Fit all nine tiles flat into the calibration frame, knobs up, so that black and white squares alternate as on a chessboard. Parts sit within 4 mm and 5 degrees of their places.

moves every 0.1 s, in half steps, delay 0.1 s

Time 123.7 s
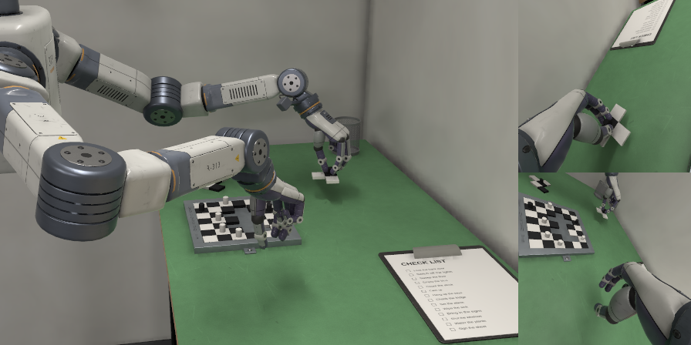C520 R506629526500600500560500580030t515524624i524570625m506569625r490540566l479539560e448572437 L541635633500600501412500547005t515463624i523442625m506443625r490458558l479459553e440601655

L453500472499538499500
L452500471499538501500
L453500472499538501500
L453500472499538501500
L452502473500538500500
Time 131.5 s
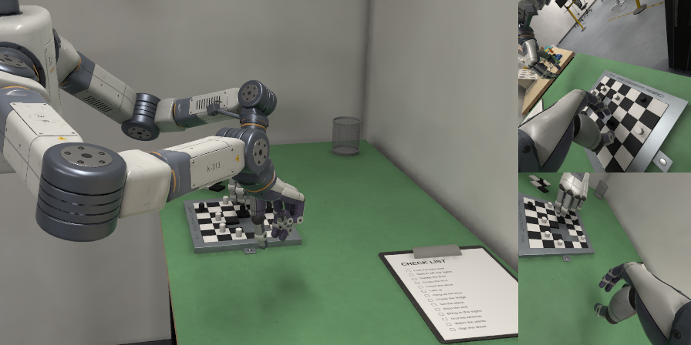C520 R507629526500600500560500580030t515524624i524570625m506569625r490540566l479539560e448572437 L490640609500600502517498598030t515475624i524431625m506430625r490459566l478461560e426611663

L467490586499474501500
L465498590500472500500
L465500590500472500500
L466500587499472499500
L467500589500472500500
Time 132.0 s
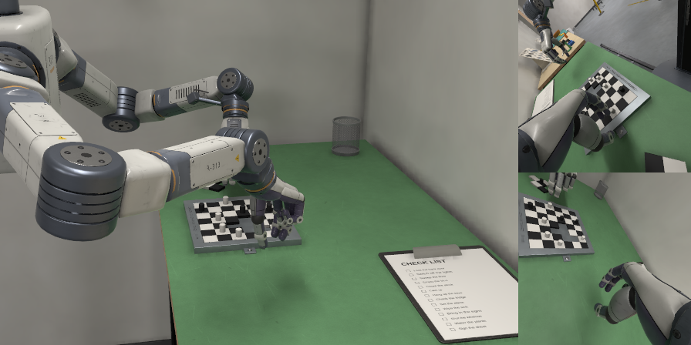C520 R506629526500600500560500580030t515524624i524570625m506569625r490540566l479539560e448572437 L481638631500600501493499600030t515475624i524431625m506431625r490459566l478461560e408610677

L468500590500472500500
L467502592500474500500
L467508586499474501500
L467514580500476500500
L477520561500480500500
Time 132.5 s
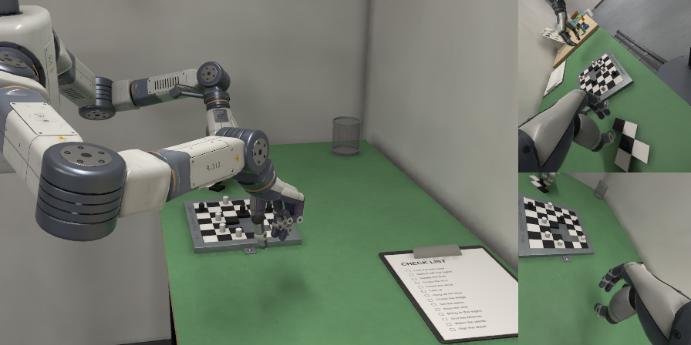C520 R506629526500600500560500580030t515524624i524570625m506569625r490540566l479539560e448572437 L473640653500600500471500596030t515475624i524431625m506431625r490459566l478461560e391605686

L485522540500488500500
L495518518
L500514506500498500500
L500508500
hold
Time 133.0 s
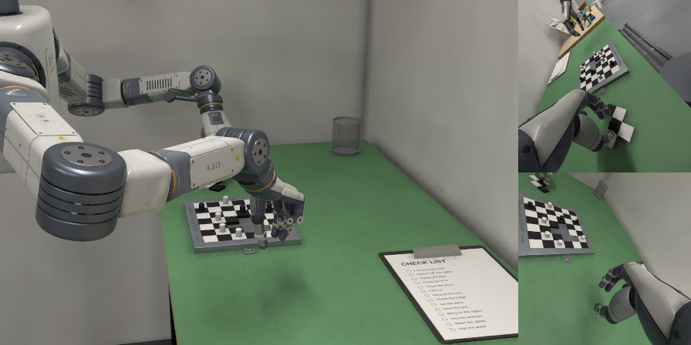C520 R506629526500600500560500580030t515524624i524570625m506569625r490540566l479539560e448572437 L471644659500600500465500594030t515475624i524431625m506431625r490459566l478461560e386604687

hold
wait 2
L500506500
L501512499
L501518499
L501520499
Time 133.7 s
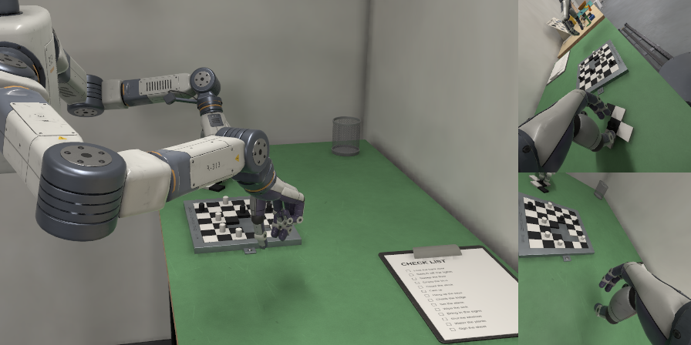C520 R506629526500600500560500580030t515524624i524570625m506569625r490540566l479539560e448572437 L471645658500600500465500594030t515475624i524431625m506431625r490459566l478461560e386605687

L499518499
L499514499
L500510500
hold
hold
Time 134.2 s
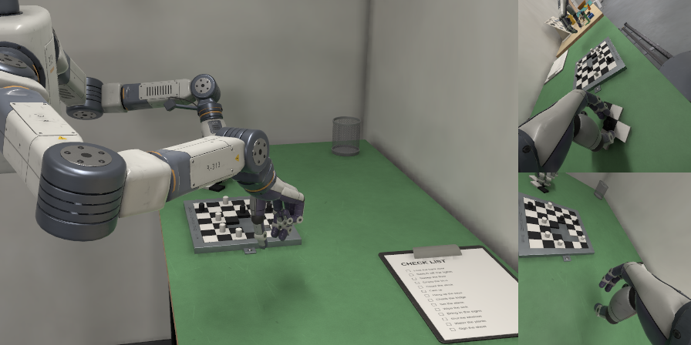C520 R506629526500600500560500580030t515524624i524570625m506569625r490540566l479539560e448572437 L471649658500600500465500594030t515475624i524431625m506431625r490459566l478461560e386606686

hold
L500500500t500495500i500506500m500506500
Lt500489500i500512500m500512500
Lt500489500i500511500m500511500
Lt501496499i500502499m500502499r500500499l501500499
Lt500498500i500502500m500502500r500501500l501500500
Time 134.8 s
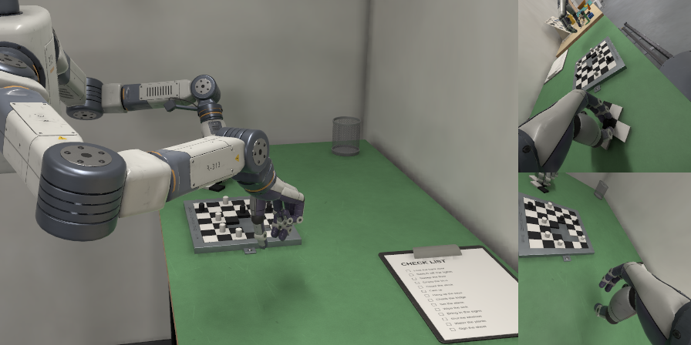C520 R506629526500600500560500580030t515524624i524570625m506569625r490540566l479539560e448572437 L471649658500600500465500594009t515466624i524442626m506441625r490459566l478461560e386606686

Lt500499499i500503499m500502499l501500499
Lt500494499i499506499m500505499r500500497l500499498
Li499504499l501500497
Lr500500497l501500497
Lt501494498i500503499m500503499r500500497l501500498
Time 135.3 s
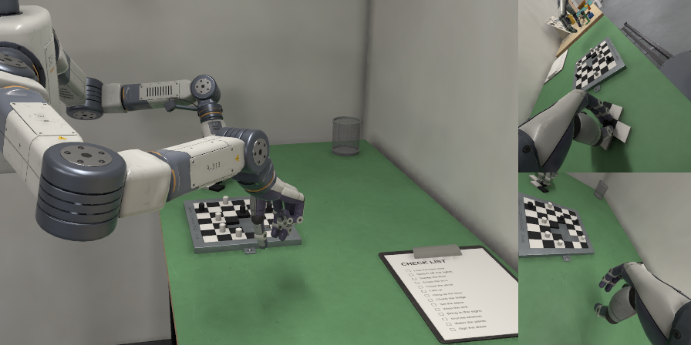C520 R506629526500600500560500580030t515524624i524570625m506569625r490540566l479539560e448572437 L471649658500600500465500594006t515465624i523444625m506443625r490460563l479461557e386606686

Ll500500498
Lm500504499r500500497l500500498
Lr500499497l500499498
hold
L500496500
L500490500r500499499l500499499
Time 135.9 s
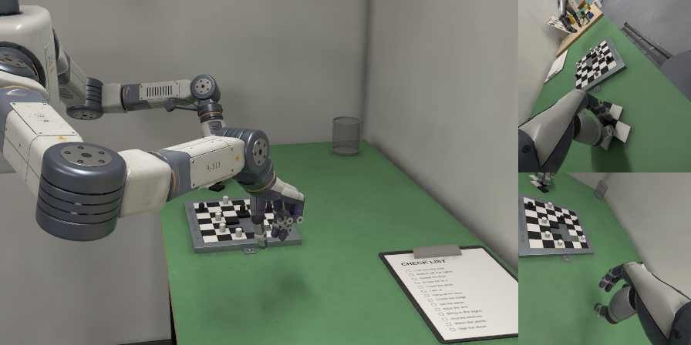C520 R506629526500600500560500580030t515524624i524570625m506569625r490540566l479539560e448572437 L471649658500600500465500594005t515464624i524444625m507443625r490459559l479460553e386606686

L500478500
L501468499
L503460497
L503456495500498500500
L508458476500492500500
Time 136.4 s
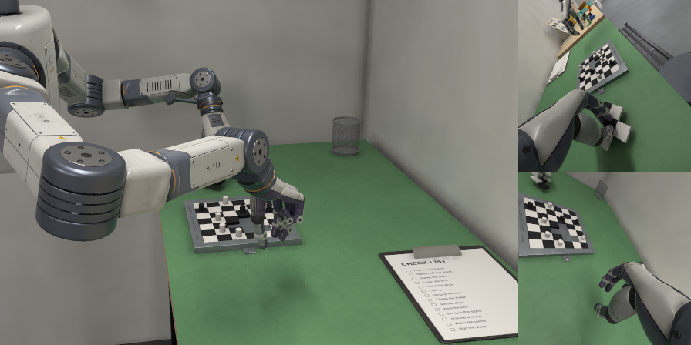C520 R506629526500600500560500580030t515524624i524570625m506569625r490540566l479539560e448572437 L472643658500600500465500594005t515464624i524444625m507443625r490459558l478459553e387604687

L517464450500484500500
L522476426500478500500
L527486414500474500500
L530494408500474500500
L533500408499472499500
